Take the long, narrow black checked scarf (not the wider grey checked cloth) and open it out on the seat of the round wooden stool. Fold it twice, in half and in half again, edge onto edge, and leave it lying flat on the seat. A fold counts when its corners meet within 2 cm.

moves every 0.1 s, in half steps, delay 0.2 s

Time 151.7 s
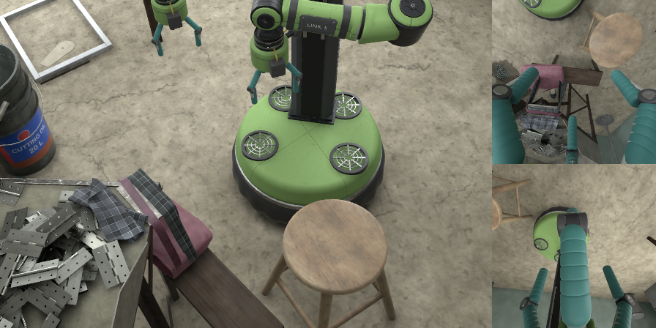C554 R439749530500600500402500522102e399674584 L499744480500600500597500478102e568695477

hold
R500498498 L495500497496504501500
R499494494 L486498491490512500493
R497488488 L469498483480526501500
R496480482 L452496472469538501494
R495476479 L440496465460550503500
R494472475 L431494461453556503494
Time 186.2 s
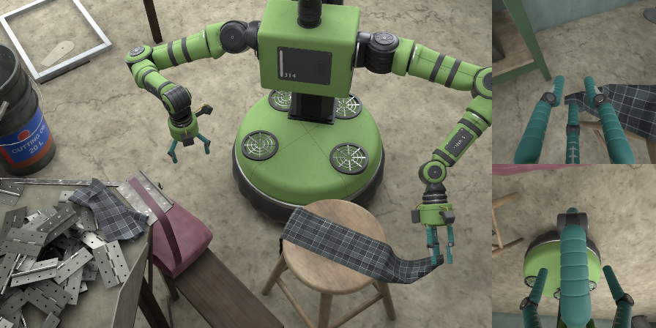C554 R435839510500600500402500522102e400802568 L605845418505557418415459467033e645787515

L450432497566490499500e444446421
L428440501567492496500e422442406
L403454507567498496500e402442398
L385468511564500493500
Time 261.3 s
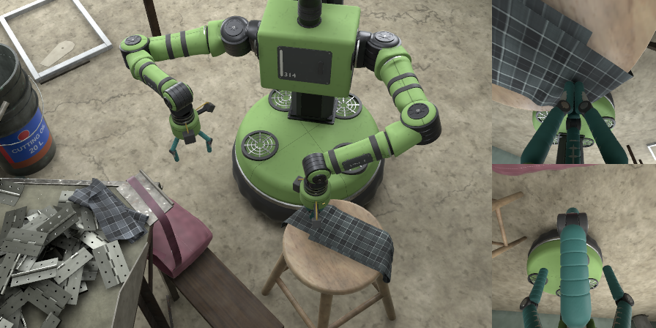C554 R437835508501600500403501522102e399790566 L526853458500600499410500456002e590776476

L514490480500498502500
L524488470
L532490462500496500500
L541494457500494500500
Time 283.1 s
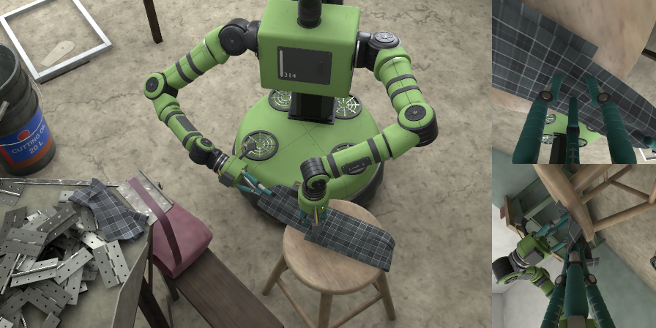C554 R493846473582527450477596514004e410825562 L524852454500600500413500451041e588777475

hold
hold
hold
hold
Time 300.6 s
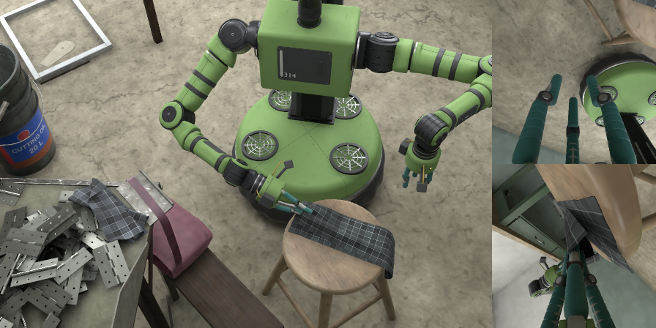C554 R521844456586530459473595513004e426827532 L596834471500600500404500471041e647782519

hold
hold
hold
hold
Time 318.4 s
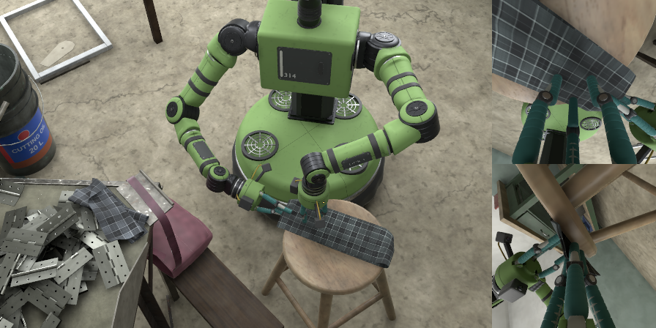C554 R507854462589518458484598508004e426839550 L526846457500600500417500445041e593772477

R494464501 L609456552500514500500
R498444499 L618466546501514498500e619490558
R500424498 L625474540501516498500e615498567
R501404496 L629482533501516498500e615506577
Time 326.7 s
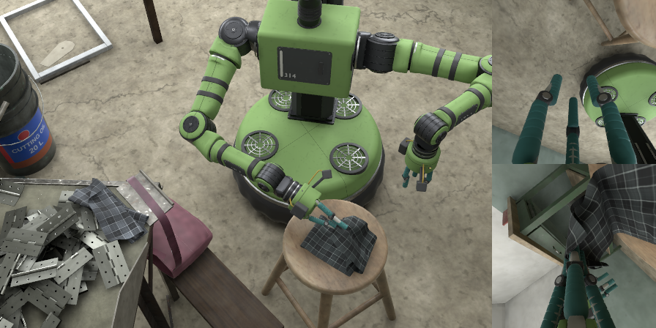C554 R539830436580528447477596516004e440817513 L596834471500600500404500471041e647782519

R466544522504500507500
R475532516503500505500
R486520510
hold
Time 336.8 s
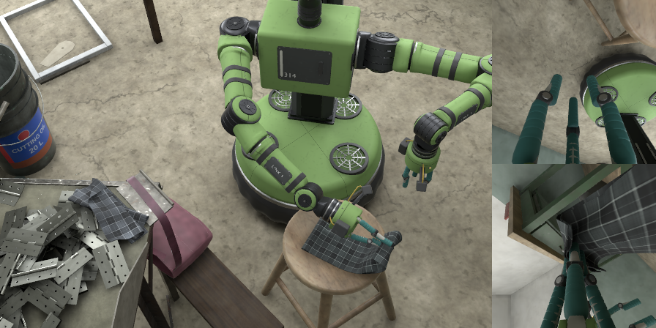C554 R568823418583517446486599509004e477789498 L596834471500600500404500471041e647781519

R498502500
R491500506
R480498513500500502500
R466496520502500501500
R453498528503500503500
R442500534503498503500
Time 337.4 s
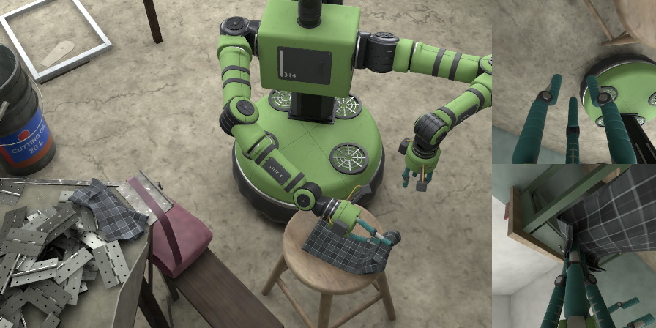C554 R566823419582518446485598509004e473789498 L596834471500600500404500471041e647781519

R434502540503498505500
R426508544503498505500
R423516547506498507500
R423526547506498507500
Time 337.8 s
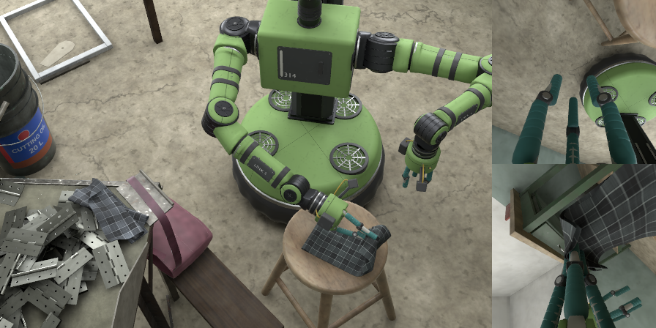C554 R556823425582521447483598511004e457791500 L596834471500600500404500471041e647781519

R426534544506498509500
R434542540506498509500
R439548537506498509500
R448548533504498509500
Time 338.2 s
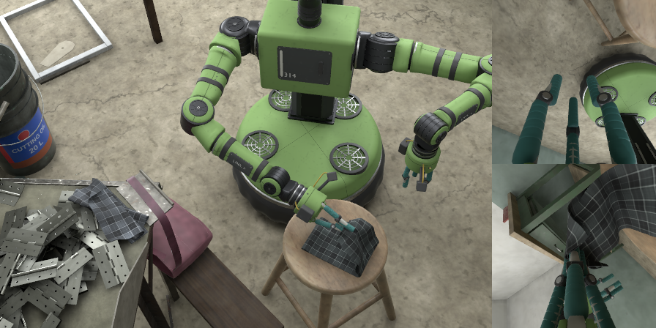C554 R543827432581526448478597514004e443793505 L596834471500600500404500471041e647781519

R454548530504500507500
R460544524504500507500
R468538520505500505500
R477528514
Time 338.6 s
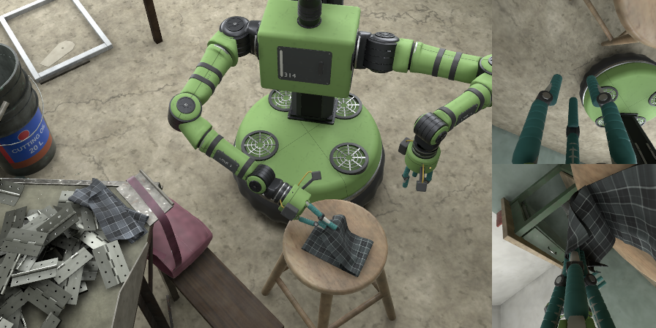C554 R534835438580531449474595516004e436794509 L596834471500600500404500471041e647781519

R484520510503500503500
R491512506
R497506503
hold
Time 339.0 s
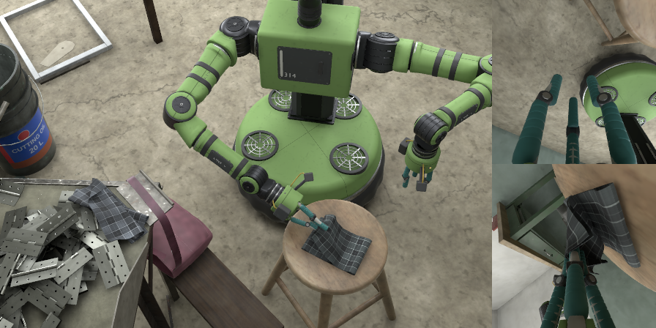C554 R530840440580534450472594518004e434794510 L596834471500600500404500471041e647781519

hold
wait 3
R496504501
R493508504
R487516505
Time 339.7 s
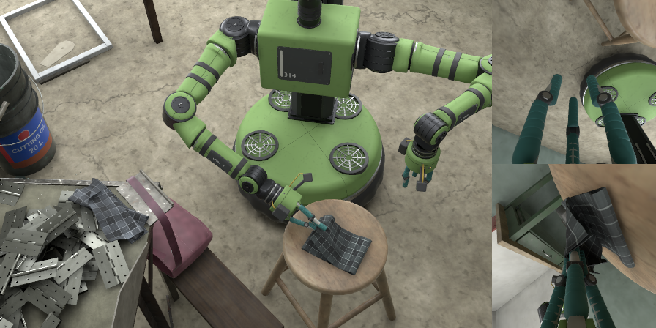C554 R530841440580534450471594518004e434794510 L596834471500600500404500471041e647781519

R485520508
R485526508
R485526508
R487526507
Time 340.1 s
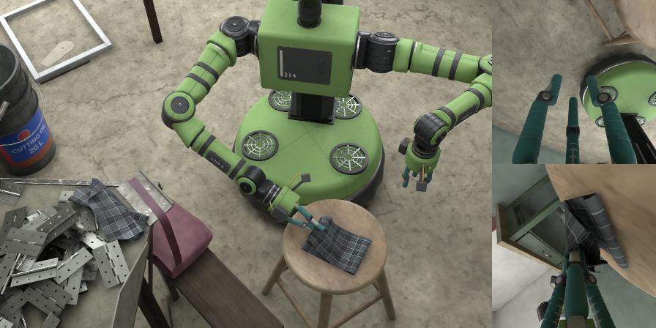C554 R528843441580534450471594518004e433795511 L596834471500600500404500471041e647781519

R491522506
R495518505
R497514503
R496508501
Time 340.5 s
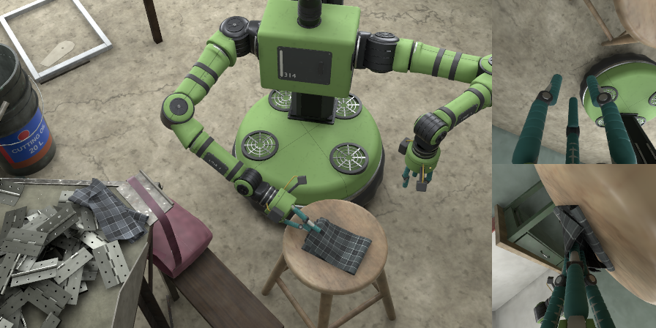C554 R526847442580534450471594518004e432797512 L596834471500600500404500471041e647781519

hold
hold
R500500500
hold
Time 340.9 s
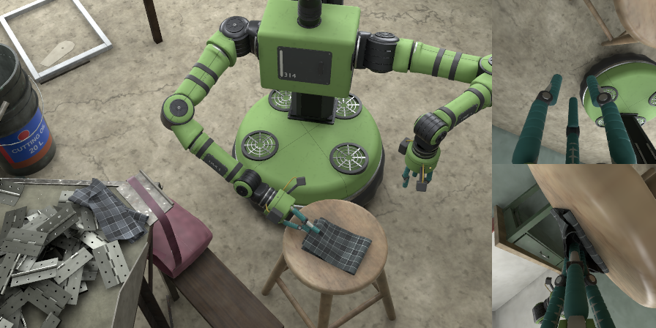C554 R525849443580534450471594518004e432798512 L596834471500600500404500471041e647781519

hold
R500500500500500500510
R500498500500500500513
R502496501
R502494501498500500519
R504492501
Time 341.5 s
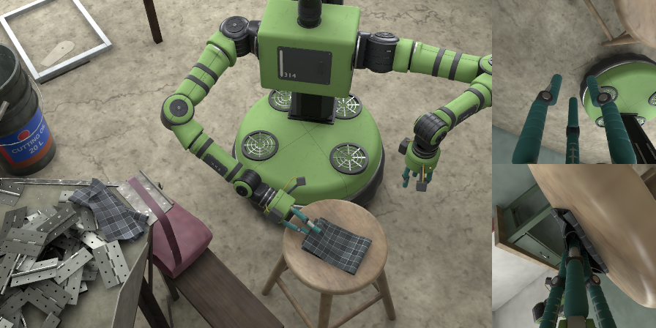C554 R525848443580534450471594518017e432798512 L596834471500600500404500471041e647781519

R504492499500500500523
R506490499
R508490498500500500523
R509490496
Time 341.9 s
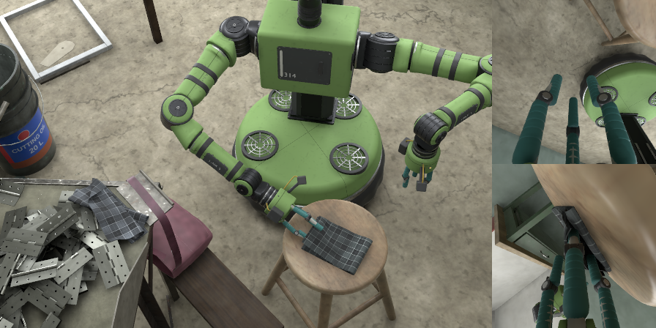C554 R526847443580534450471594518051e432798512 L596834471500600500404500471041e647781519

R511492493500500500524
R511492493
R511494493500500500514
R511494495
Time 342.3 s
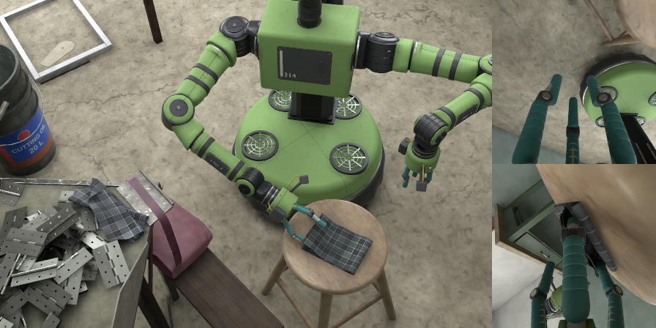C554 R528846442580534450471594518085e433798511 L596834471500600500404500471041e647781519

R509496496
hold
hold
hold
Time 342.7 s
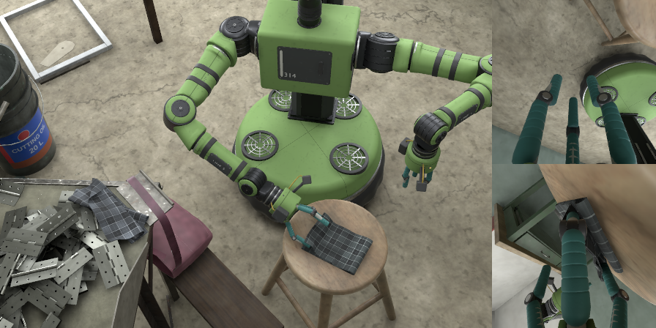C554 R529845441580534450471594518092e434798511 L596834471500600500404500471041e647781519

R496498501
R491498504
R483498508
R479500513
R477500516
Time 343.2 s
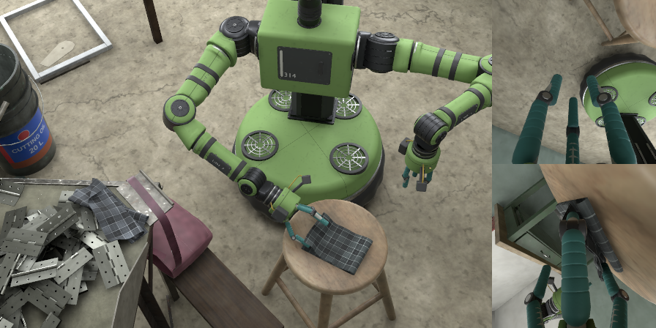C554 R528845442579534450471594518092e433798511 L596834471500600500404500471041e647781519

R474500519
R472498519
R466492522502498500504
R461484528
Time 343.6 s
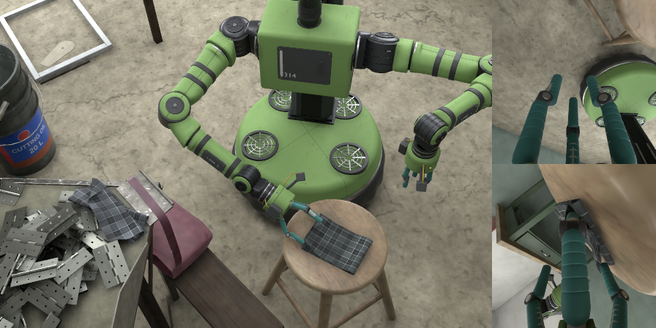C554 R523844444579534450471594518092e428797514 L596834471500600500404500471041e647781519

R454472532502500500509
R448458541
R443444546
R441428553
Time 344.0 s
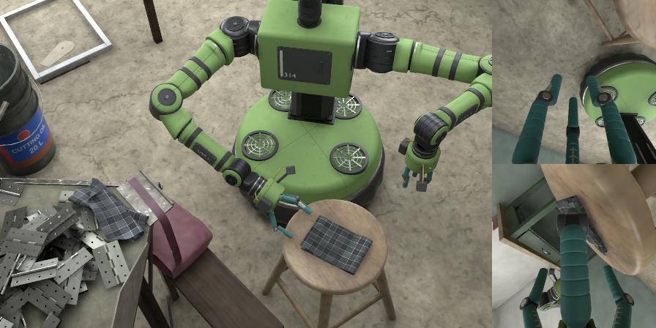C554 R516841450580534450471594519102e422791519 L596834471500600500404500471041e647781519

R440420558500500500500
R442418557
R445422554500502500500
R457434545
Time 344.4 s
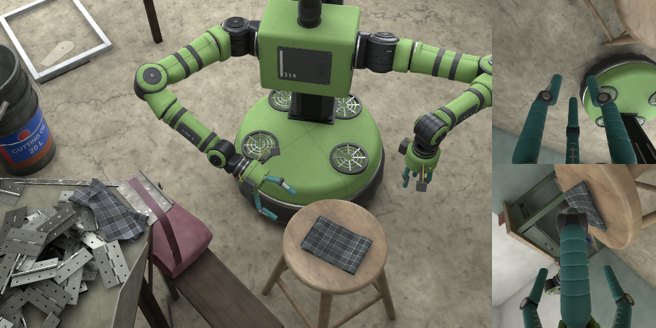C554 R505828459579534450471594519102e413778529 L596834471500600500404500471041e647781519

R469450534
R482470521
hold
hold
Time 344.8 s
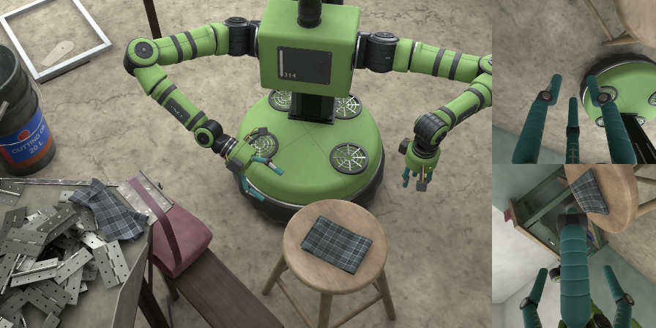C554 R499818465579534449471594519102e410766538 L596834471500600500404500471041e647781519

hold
hold
hold
hold
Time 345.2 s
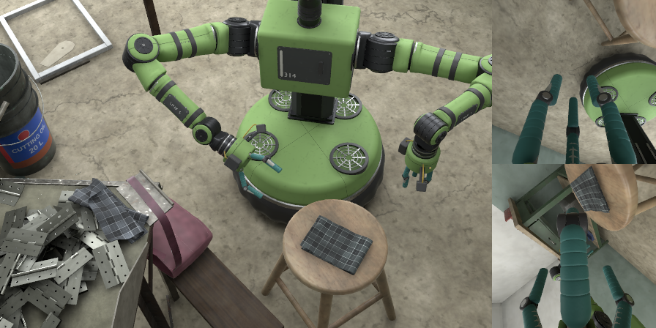C554 R499818466579534449471594519102e410765539 L595834471500600500404500471041e647781519

hold
hold
hold
hold
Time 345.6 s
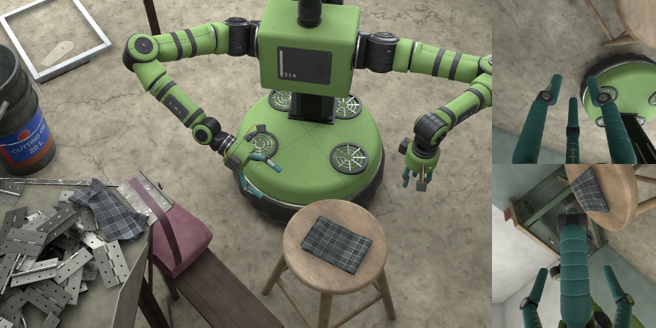C554 R499818466579534449471594519102e410765538 L595834471500600500404500471041e647781519

hold
hold
hold
hold
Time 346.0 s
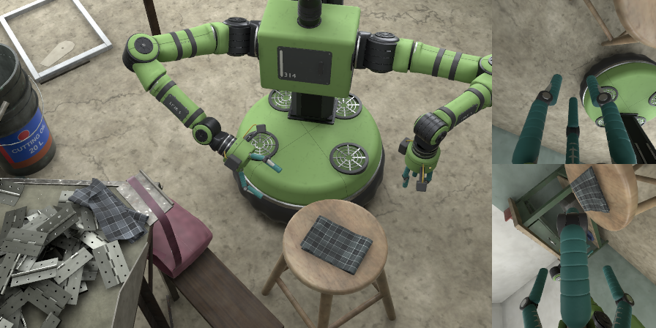C554 R499818466579534449471594519102e410765538 L596834471500600500404500471041e647781519

done
